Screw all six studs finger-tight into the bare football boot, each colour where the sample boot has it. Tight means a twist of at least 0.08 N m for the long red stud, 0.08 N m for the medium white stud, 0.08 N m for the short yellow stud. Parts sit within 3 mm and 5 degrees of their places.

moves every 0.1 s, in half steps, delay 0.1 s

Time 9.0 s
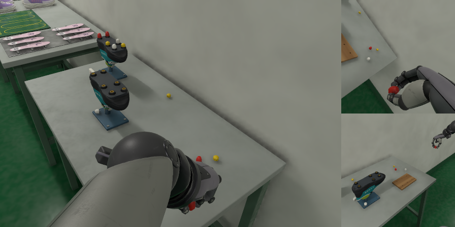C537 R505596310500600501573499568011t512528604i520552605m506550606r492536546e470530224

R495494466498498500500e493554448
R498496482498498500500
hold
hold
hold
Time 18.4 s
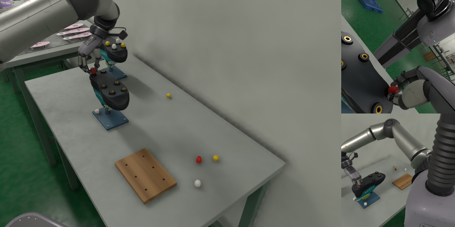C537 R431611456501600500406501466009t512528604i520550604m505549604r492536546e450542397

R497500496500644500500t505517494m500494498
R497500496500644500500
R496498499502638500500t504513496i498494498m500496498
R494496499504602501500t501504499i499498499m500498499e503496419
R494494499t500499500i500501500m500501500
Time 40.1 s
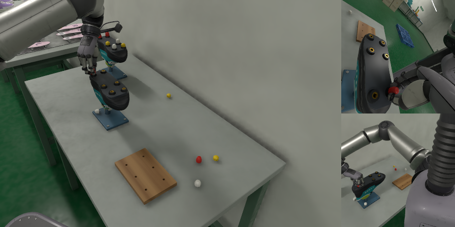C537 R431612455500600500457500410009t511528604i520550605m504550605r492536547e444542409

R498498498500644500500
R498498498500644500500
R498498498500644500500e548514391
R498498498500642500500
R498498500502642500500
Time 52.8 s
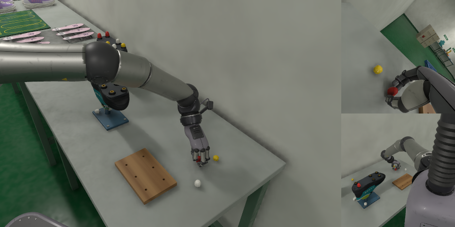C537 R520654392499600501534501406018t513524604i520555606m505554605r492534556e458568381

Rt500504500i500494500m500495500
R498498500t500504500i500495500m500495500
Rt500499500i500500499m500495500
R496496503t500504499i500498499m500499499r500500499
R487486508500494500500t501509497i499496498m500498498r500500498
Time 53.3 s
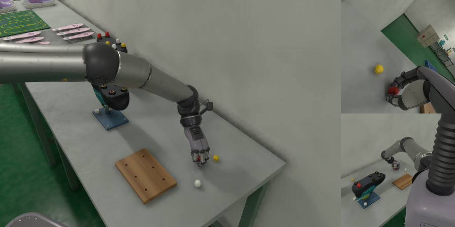C537 R520654392499600501534501406013t513525605i520551605m505549606r492534556e458568381

R478470517500488500500t501510497i499495499r500500497
R460450534500478498500
R446438550500468498500m500497499r500500498
R430428564500456500500t500508498i499494499r500500498
R423424573500448500500t500509497i499493498m500496498r500500498
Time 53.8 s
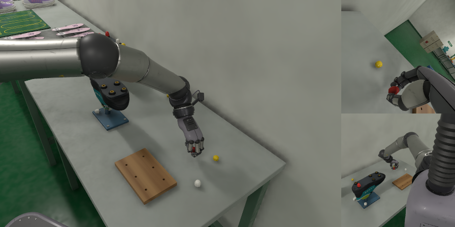C537 R513646398500600500548500412011t513527604i520551606m505550605r492534552e459557372

R422420579500438500500t501510497m499495498r500500498
R424418583500432500500r500500498
R427416585500426500500r500500498
R429416586500424500500
R423420587500422500500e494490471
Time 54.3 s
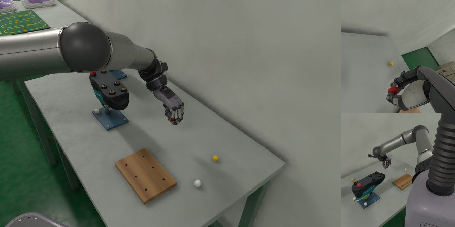C537 R495626418500600501588500452010t513527604i520550606m505549605r492534549e457551363

R417428584500420500500r500501499e495492476
R406438581500418500500e494486487
R400446580500418500500e495482495
R392452579500420500500e495474507
R386456580500422500500m501497499r500501499
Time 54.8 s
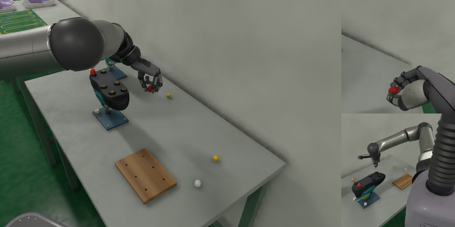C537 R475612437500600500599500513010t513527604i520550606m505549605r492535548e456547361

R382460579500424500500
R379466577500430500500
R385476572500438502500
R394484565500450502500
R410492553500462502500
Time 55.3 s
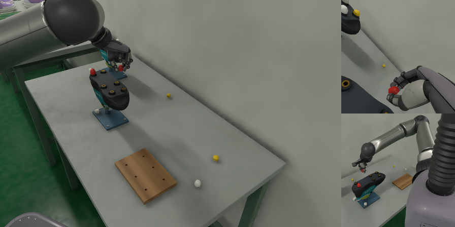C537 R452605452501600500581499558010t513527604i520550606m506549605r492536547e453536371

R429500540500474502500
R449506527500482502500
R468508516
R483506506502494502500
hold
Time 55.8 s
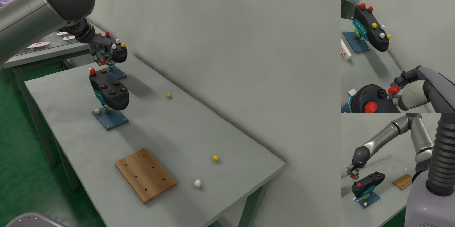C537 R440606459500600500570500571010t513527604i520550606m506549605r492536547e451532379

hold
hold
R500508502t501512496i498492497m499495498r500501500
R502518502t502515495i498491496m499494497
R502524502t502516495
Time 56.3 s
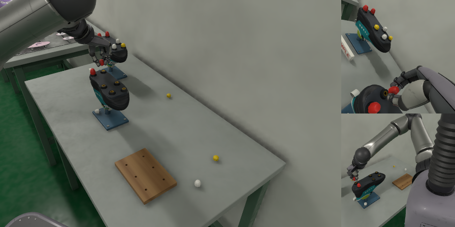C537 R440607459500600501570500572010t513527604i520550605m505549605r492536547e451533379

R502524500
R500518500i498491497
R498512500
hold
hold
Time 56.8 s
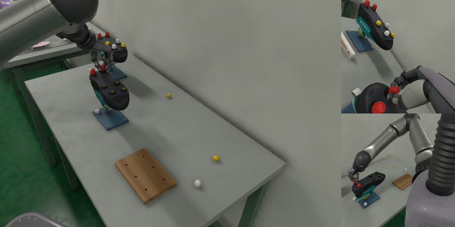C537 R440612459500600501570500572009t513527604i520550605m505548604r492536547e451534380

hold
R500502502498550500500e486490546
R500502502498600500500
R498502502498634498500
R498502502500642498500
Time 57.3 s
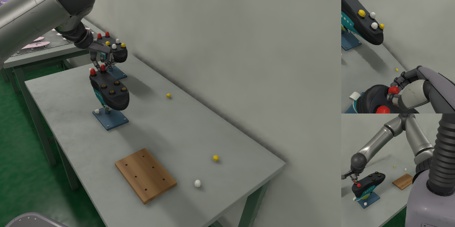C537 R440612459499600500595501532009t513527604i520549605m505548604r492536547e447531392

R498502500500644498500
R498502500500646498500
R498502500498646498500
R498502500498644500500
R498502500500644500500
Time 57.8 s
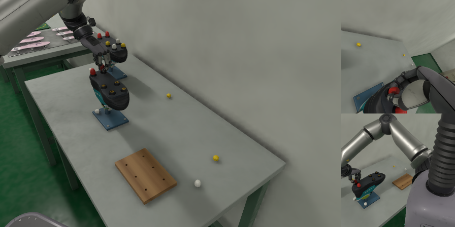C537 R439612459500600500563500422009t512527604i520549605m505548604r492536547e438535412

R498502500500644500500
R498502500500644500500
R500502500498644500500
R500502500500644500500
R500500500500644500500
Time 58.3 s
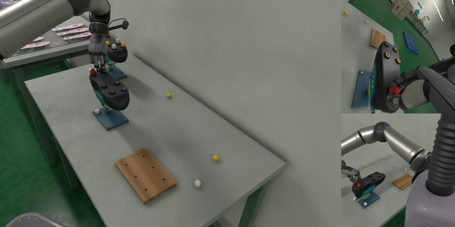C537 R438612460500600500458500409009t512527604i520549605m505548604r492536547e440543415

R500500500500646500500
R500502500500646502500e560524419
R500502500500646502500e565526398
R500502500500646502500e562528381
R500500500500646502500
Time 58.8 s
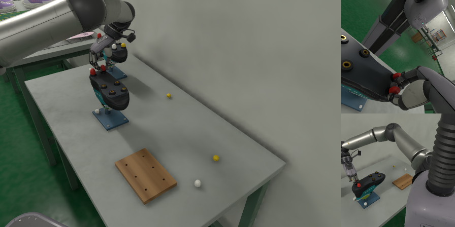C537 R439612461501600500400501498009t512528604i520550605m505549604r492536547e452547397

R500500500500646502500
R500500500500644502500
R498500500502638502500t502511496i499492497m500495498e508486396
R498496500502602502500t500504499i499497499m500498499
R496494501t500499500i500501500m500501500
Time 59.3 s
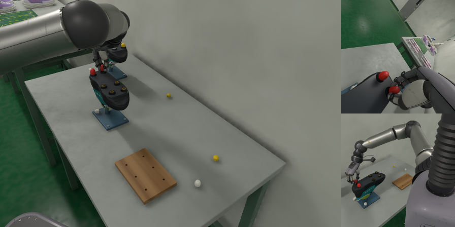C537 R440612460500600500438500579010t512528604i521550605m505550605r492536547e456545373

R498496500500480502500t500498500i499502500m500502500
R498496500500420500500t500497500i500503500m500503500
R498498500500378500500t500496500i500504500m500504500
R496498503500362502500t500495500i500505500m500506500r500498504
R494498503500356502500m501506500r500499504
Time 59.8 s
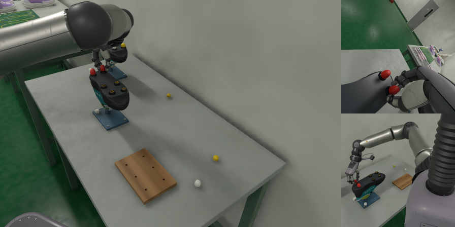C537 R440612461500600499406501535020t512523604i520556606m505555605r492536548e456548384

R494498503500356502500m501503500r500499504
R496498501500356500500t501499500r500499504
R496498499500356500500r500499504
R498498498500356500500
R498498498500356500500
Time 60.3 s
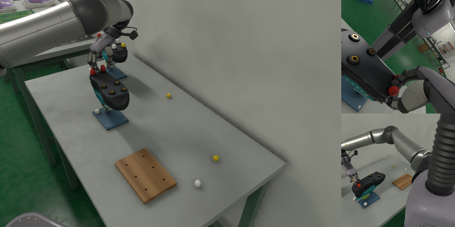C537 R438611461499600501427500431024t513521604i520558606m505556604r492534555e447549408

R499500496500356498500r500500501e460478546
R501500492499356496500m501506502e460452530
R499496496501356496500e466442515
R500496498500356498500
R498498500500356498500
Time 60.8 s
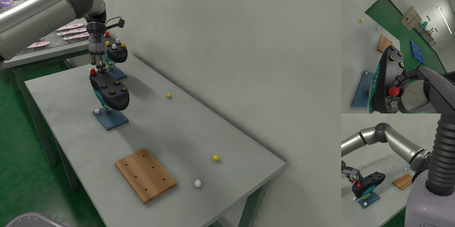C537 R438611460500600500530500404025t513521604i520558606m506559605r492534556e439541414

R500498498500356498500m500499500
R498496498500358500500
R498496498500358500500
R498498500500358500500
R498498500500358500500
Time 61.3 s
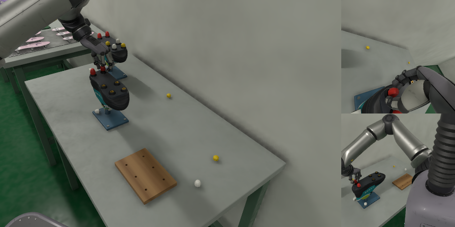C537 R440611459500600500600500495025t513521604i520558606m506558605r492534556e444533402

R496498499500358500500
R496498499500362500500t500502500i500496500m500496500
R496498499502394498500t500504500i500494500m500495500
R496498501502436498500i500494500m500494500
R496498503502472500500t500504501i500494500m500494500
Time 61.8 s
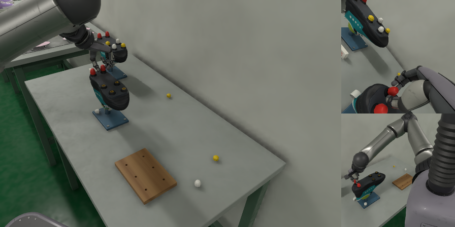C537 R440611459501600501573499568017t513524604i520553606m506553606r492534556e452536381

R498500502500490500500i500494500m500494500
Rt500504500i500493500m500499500
Rt500501499i500493499
Rt500508498i499496498m499495498
R498500498500506500500t501513496i498495497m499492497r500500497
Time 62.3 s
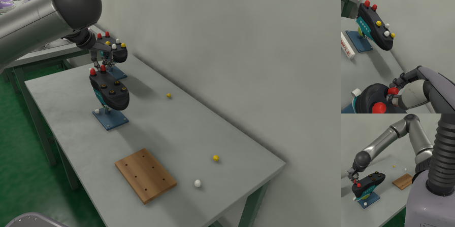C537 R440611460500600501570499572011t513525605i521548606m505550606r492534556e453537380

R498500498498546500500t501515496i498494498
R498498498498592500500i498494498
R498498500500628500500i498492497r500500498
R498498502500640498500r500500498e455490611
R500498500500642498500t501516495i498491497m500493497r500500498
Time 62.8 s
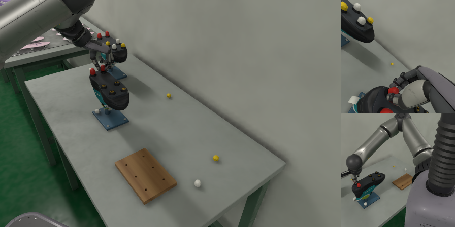C537 R439611459500600500600500501009t512527605i521548605m505548605r492534551e446533396

R498498500500642498500t502518494r500500498
R498498500500644498500t503519493i498492496m500492496r500500498
R498498500500644500500r500500498
R498498500500642500500r500501498
R498498500500642500500
